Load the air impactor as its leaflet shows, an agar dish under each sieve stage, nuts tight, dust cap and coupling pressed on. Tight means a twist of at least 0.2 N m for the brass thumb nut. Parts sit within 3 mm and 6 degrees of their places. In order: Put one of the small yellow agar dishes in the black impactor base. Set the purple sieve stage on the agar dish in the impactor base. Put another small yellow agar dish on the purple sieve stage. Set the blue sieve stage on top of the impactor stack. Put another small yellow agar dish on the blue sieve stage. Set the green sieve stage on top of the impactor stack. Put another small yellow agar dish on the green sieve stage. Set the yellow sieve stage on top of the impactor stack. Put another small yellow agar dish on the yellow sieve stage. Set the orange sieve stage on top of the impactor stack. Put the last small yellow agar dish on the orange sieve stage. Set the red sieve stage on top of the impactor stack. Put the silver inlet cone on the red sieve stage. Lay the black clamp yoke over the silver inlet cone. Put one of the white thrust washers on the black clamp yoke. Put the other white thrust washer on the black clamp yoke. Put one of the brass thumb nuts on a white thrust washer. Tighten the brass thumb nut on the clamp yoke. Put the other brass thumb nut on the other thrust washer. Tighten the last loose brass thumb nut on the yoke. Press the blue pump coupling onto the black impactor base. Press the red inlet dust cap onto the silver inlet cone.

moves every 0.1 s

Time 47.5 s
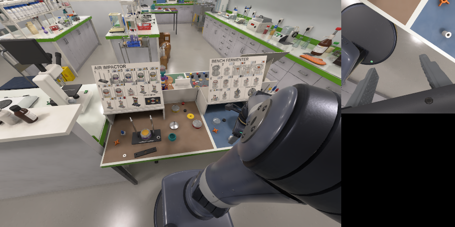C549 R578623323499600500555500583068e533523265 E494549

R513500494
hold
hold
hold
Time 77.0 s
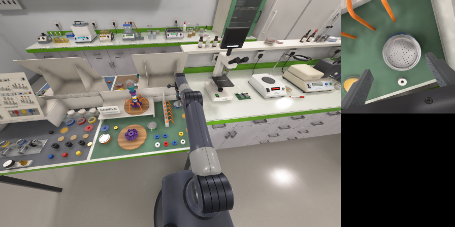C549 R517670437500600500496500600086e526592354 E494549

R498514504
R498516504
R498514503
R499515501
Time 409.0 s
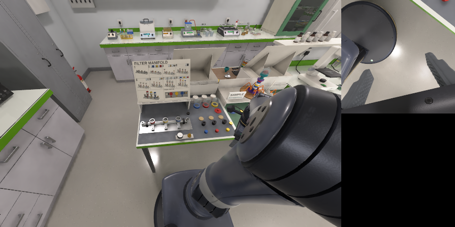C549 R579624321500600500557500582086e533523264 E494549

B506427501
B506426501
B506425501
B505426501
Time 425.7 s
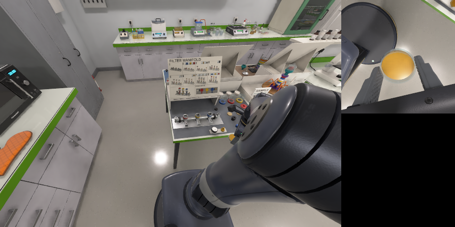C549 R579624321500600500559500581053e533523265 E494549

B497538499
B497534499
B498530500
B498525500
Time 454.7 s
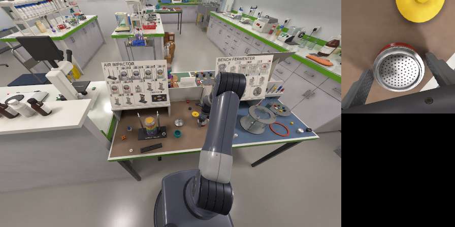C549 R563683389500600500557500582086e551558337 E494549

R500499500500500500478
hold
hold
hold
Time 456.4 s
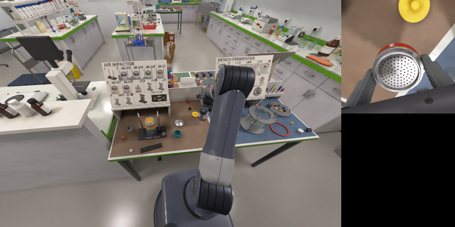C549 R562664389500600500557500582072e548547327 E494549

R465463501
R457468501
R453473501
R451474501
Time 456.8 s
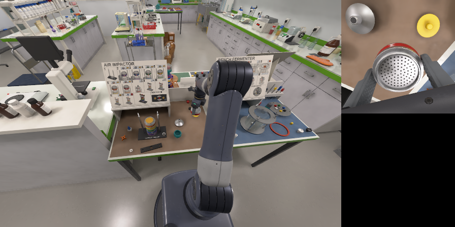C549 R543648390500600500557500582072e539541321 E494549

R451475500
R452475497
R452476494
R453475492
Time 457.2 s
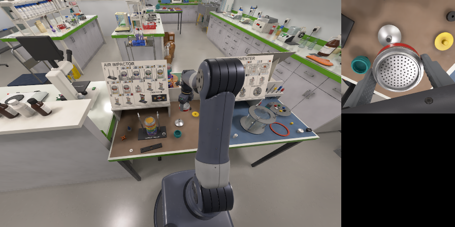C549 R522638390500600500557500582072e530538316 E494549

R454475490
R455475487
R455475484
R457475480
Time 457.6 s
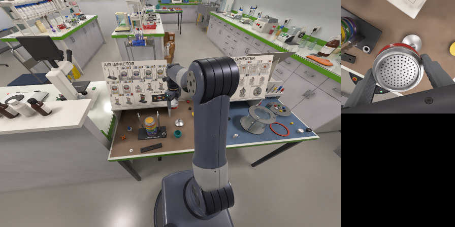C549 R504629385500600500557500582072e523535310 E494549

R458476477
R459476475
R458477475
R457480476
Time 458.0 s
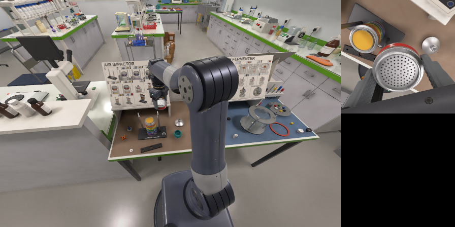C549 R483617374500600500557500582072e518532302 E494549

R456488476
R460501477
R474523485
R488542493
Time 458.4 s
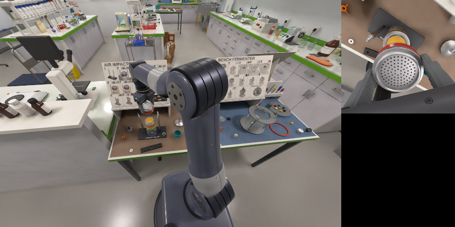C549 R467619366500600500557500582072e512532300 E494549

R498545498
R502539499
R503530500
R503521500
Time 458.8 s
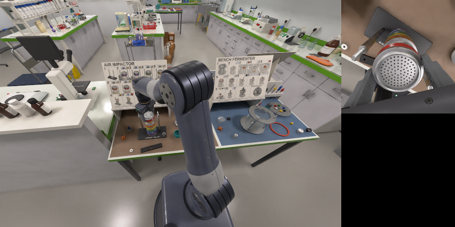C549 R466636365500600500557500582072e508536305 E494549

R502511499
hold
R501499499
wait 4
R502499500
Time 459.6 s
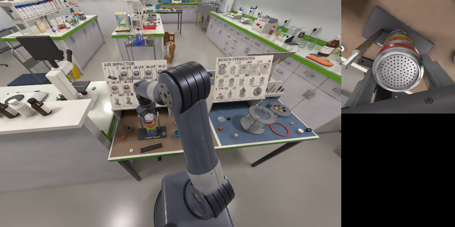C549 R466640365500600500557500582072e508537306 E494549

hold
hold
hold
R502504499
R502509499
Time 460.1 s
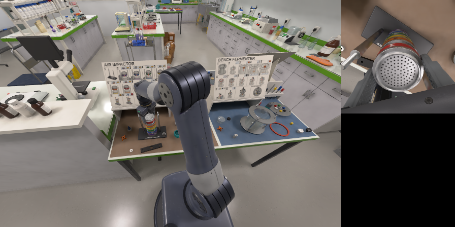C549 R467641366500600500557500582072e508537307 E494549

R501510500
R501507500
R501503499
hold
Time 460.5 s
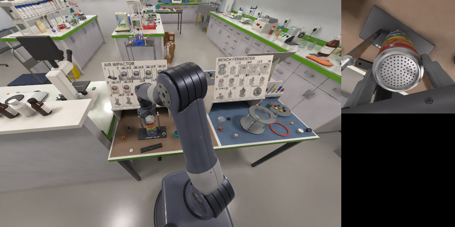C549 R467644366500600500557500582072e507538308 E494549

hold
R501501499500500500514
hold
hold
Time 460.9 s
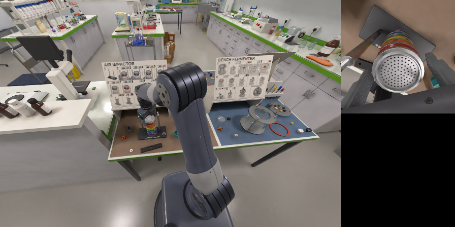C549 R467644365500600500557500582086e507538308 E494549

hold
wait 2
R501487499
R502473500
R506463506
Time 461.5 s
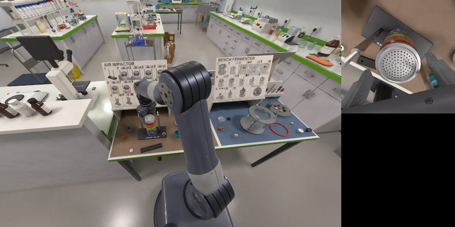C549 R467637366500600500557500582086e508536306 E494549

R513463514
R522476524
R530495531
R533510534
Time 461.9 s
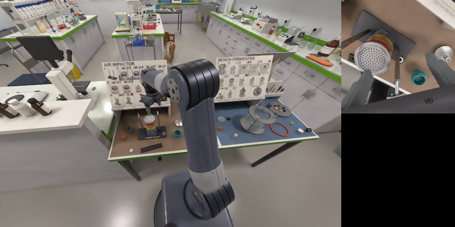C549 R477630377500600500557500582086e513536308 E494549

R534518533
R537522528
R540524521
R543525513
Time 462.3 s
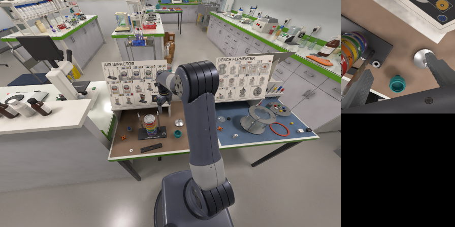C549 R491639387500600499557501582086e517540317 E494549

R544527507
R544527500
R541529496
R534532495
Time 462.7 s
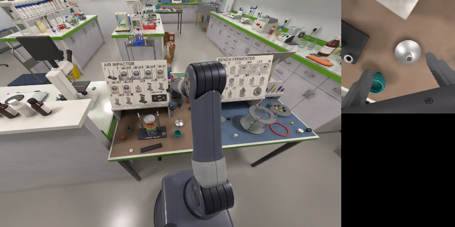C549 R511653388500600500557501582086e524542322 E494549

R525535496
R514530497
R506521498
R502510499
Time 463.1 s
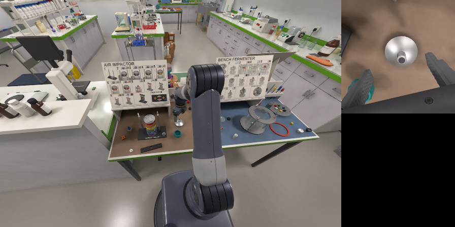C549 R516664387500600500557500582086e526547327 E494549

hold
hold
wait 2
R502511500
R504522501
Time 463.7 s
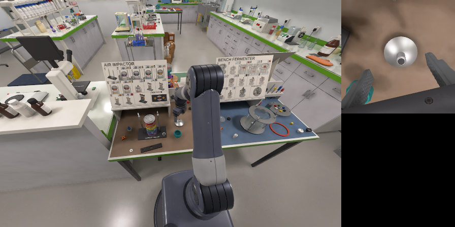C549 R517666388500600500557500582086e526548329 E494549

R504527501
R503525500
R501523500
R500519500
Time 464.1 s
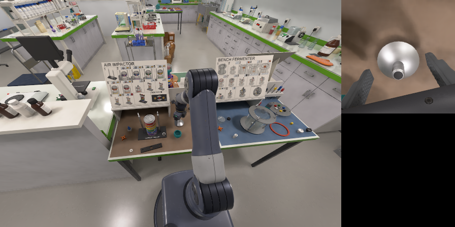C549 R518678388500600500557500582086e525554335 E494549

R500517500
R500515499
R500508499
R501502499
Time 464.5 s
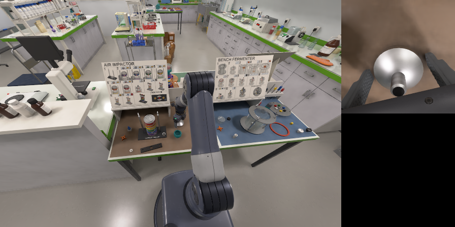C549 R517684388500600500557500582086e525558338 E494549

hold
R501499499500500500478
R500499499
hold
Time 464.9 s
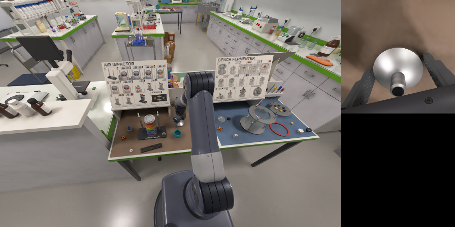C549 R518684388500600500557500582075e525558338 E494549

hold
hold
hold
R501492500
R501480500500500500504
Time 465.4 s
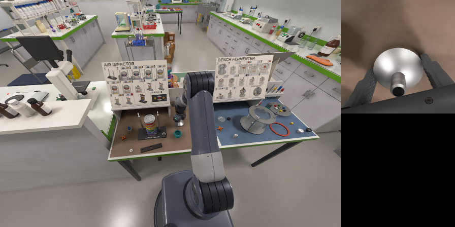C549 R518683388500600500557500582071e525557337 E494549

R501473500
R500473500
R500482499
R501491499
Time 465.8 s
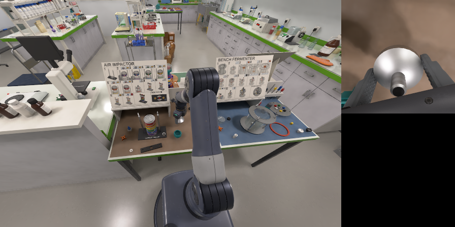C549 R518673389500600500557500582071e526552333 E494549

hold
hold
R500500499
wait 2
R500499499
hold
R500499499
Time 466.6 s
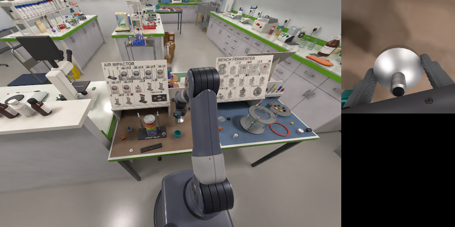C549 R517673389500600500557500582071e526552332 E494549

hold
hold
R500487499
R500474499
R500460498
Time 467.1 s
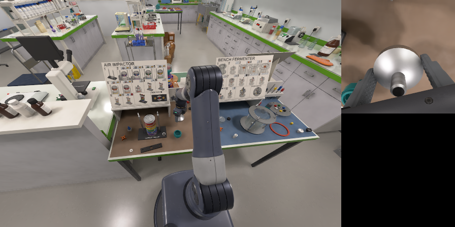C549 R517666388500600500557500582071e526549330 E494549

R500451498
R501447498
R501448498
R500448498
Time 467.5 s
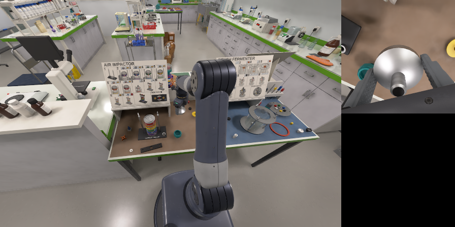C549 R517643388500600500557500582071e527540319 E494549

R497449498
R488452494
R477458489
R466470484
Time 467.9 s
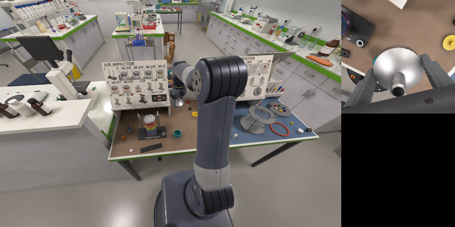C549 R510624385500600500557500582071e527534309 E494549

R458480480
R455489477
R454493476
R453494476
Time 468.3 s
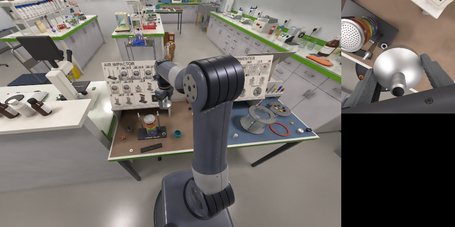C549 R493619377501600500557500582071e521531303 E494549

R452494478
R454495479
R456499479
R466514484
